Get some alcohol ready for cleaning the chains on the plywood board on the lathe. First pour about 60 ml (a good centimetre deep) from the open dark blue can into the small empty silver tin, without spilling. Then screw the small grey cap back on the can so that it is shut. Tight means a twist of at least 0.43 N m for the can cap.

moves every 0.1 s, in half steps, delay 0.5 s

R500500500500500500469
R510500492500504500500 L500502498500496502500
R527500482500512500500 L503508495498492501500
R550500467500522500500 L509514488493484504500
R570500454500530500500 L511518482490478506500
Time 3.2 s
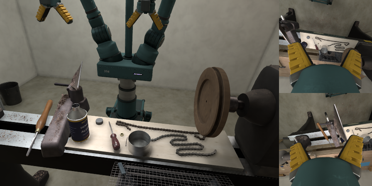C530 R410527440500600499600500491087e408471525 L507527429500600501599500490087e546471502

R585500443500536500500 L511520480490474508500
R590500441500538500500 L512522478489472510500
R592500439500540500500 L514524477489468512500
R592498441498540500500 L514524477489468512500
R594498440498540500500 L514524477489470512500
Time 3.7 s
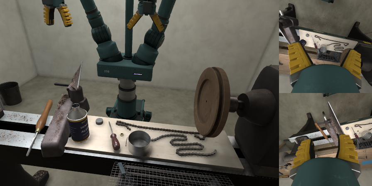C530 R417527436500600499598500480058e409472522 L508529428498600497600502498087e547471502

R594500440500540500500 L514526479489470512500
R592506441500540500500 L512526478490470514500
R589510442498540500500 L512524476490470514500
R585524443498540500500 L514524477492470514500
R580542444498540500500 L514526477492470514500
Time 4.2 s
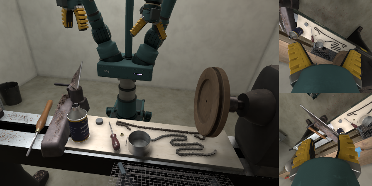C530 R440526420500600499585500448058e417475504 L511535422491599487596512524087e548471503

R566568451500536500500 L512526476492470516500
R549590461500532498500 L512524476492470516500
R529606475499526498500 L514524479492470516500
R510614484498520500500 L514524479493470519500
R498616491498514500500 L514524479493472519500
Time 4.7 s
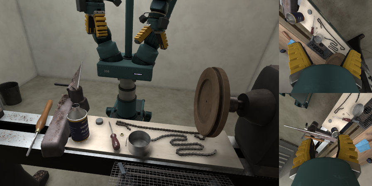C530 R463530405499600499561500421058e433482486 L514542416484596476584526547087e550472503

R493616496498512500500 L514524477493472519500
R490616499500510500500 L514526479495472519500
R490612499500510500500 L512526478495474521500
R490616499500510500500 L514526479495474521500
R490616498498512500500 L514524477495474521500
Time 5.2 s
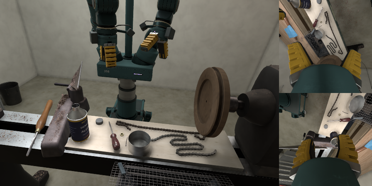C530 R472555397499600499540500408058e443491475 L517549410478591465564541565087e551473501

R492608498498510500500 L511522480496476522500
R492602498500510500500 L511520482497478520500
R492584498500508500500 L510516486496484515500
R494560499500506500500 L507512489498488510500
R498532501 L503506495499494506500
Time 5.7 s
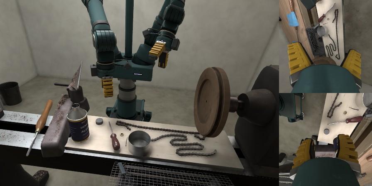C530 R470585397499600500531500405058e444499469 L520555404472584455538553576087e552474498

hold
hold
L498500500500500500500
hold
R500500500500500500493
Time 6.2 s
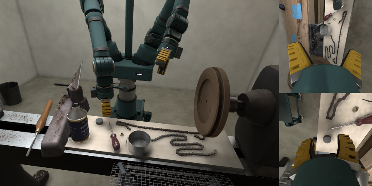C530 R468607397499600500524500403058e446509462 L522560400468579448518559579087e554476495

R492506498
R481518493
R471532491e479520486
R467540492
R473540493
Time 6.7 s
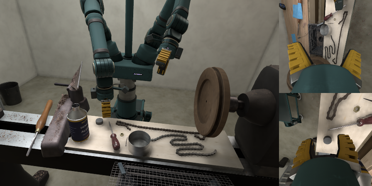C530 R468607397499600500524500403058e446510461 L522560400468579447517559579087e554476495

R483536496
R493532496
R499528498
R500518500
R500510502
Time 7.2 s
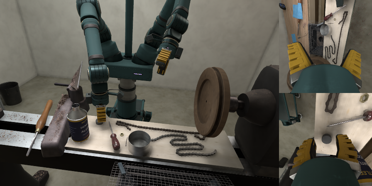C530 R462614395499600500524500403052e443514459 L522560400468579447517559579087e554476495

hold
R500500500500500500460
R500500500500500500460
R500500500498500500460
hold
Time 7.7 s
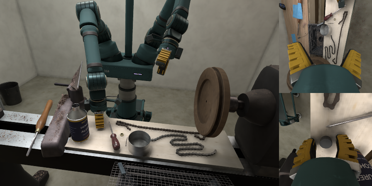C530 R461621395499600500524500403052e442519456 L522560400468579448517559579087e554476494

R500498500500500500460
R500500500500500500472
hold
R502490500
R502470500
R506450500
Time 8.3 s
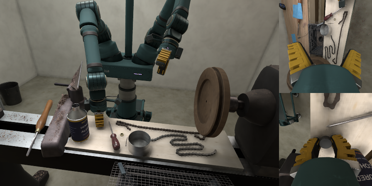C530 R460621395499600499524499403028e442518456 L522560400468579447517559579087e554476494

R512438503
R517442504502500500500
R521454505
R518474503
R508488502
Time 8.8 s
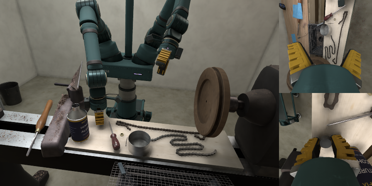C530 R461617395499600499524499403027e442516457 L522560400468579448517559579087e554476494

hold
hold
R502498500
R508482502 L494504499499496506500
R514460503 L488508497497490512500
